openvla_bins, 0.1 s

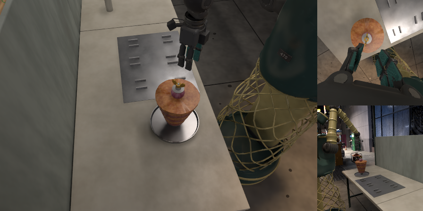R 108 -164 777, 0 58 82, 56 -68 48, 45. Base. Camera 966, 0 -58 -82

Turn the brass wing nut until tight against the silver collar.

done
